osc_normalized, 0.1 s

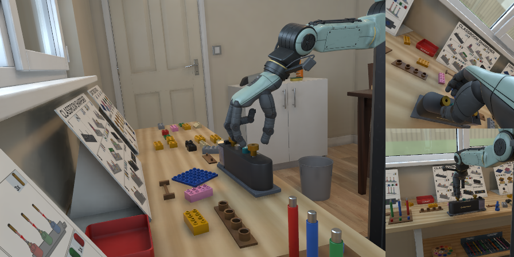R 505 -50 128, 0 0 -100, 90 -43 0, 38, tips 19 28 149, 31 85 150, 8 85 150, -13 48 79. Base. Camera 955 542 325, -42 -88 -21, -89 45 -9

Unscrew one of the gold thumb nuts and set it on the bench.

[-0.002, 0.002, -0.001, 0.004, -0.002, -0.149, 0.33, 0.000, 0.000, 0.000, 0.000, 0.000, 0.000, 0.000, 0.000, 0.000, 0.000, 0.000, 0.000, 0.000, 0.000, 0.000]
